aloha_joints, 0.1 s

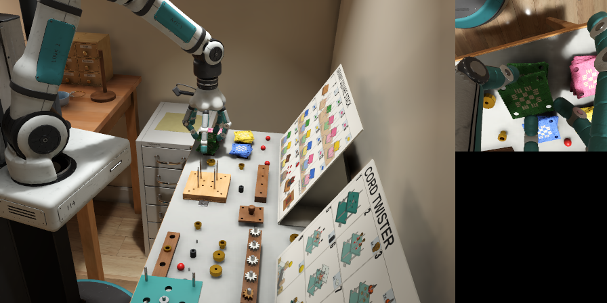R joints -57 15 114 0 51 23, 313 395 59, 0 0 -100, 83 56 0, 55, tips 0 -35 146, 90 -29 145, 21 29 146, -21 30 146, -93 -30 144. Torso joints 539. Base. Camera 748 -686 658, -28 82 -49, 94 34 3
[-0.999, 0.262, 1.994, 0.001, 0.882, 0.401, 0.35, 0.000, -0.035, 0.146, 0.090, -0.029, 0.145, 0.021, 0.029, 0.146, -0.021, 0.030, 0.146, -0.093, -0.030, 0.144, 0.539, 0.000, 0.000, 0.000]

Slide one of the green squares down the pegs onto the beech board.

[-0.998, 0.259, 1.990, 0.001, 0.888, 0.400, 0.26, 0.000, -0.029, 0.144, 0.089, -0.029, 0.145, 0.019, 0.026, 0.145, -0.017, 0.024, 0.144, -0.092, -0.030, 0.144, 0.539, 0.000, 0.000, 0.000]
